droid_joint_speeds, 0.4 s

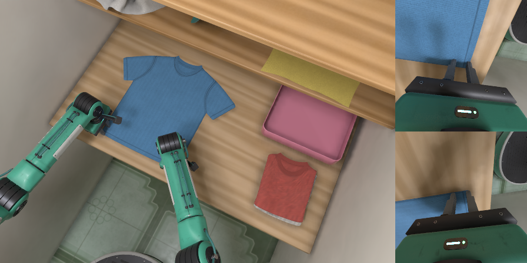R joints 42 5 -54 56 35 -82 -48, 639 -48 14, 0 0 -100, -100 7 0, 25. L joints 33 11 -20 58 19 -87 -85, 665 261 14, 0 0 -100, -100 9 0, 26. Torso joints 823. Base. Camera 348 -290 1265, 33 16 -93, 38 -93 -2

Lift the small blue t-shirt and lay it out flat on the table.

[-0.01, 0.00, 0.00, 0.01, -0.01, 0.01, 0.01, 0.81, 0.01, 0.00, 0.00, -0.01, 0.00, 0.00, -0.01, 0.80, 0.000, 0.000, 0.000, 0.000]
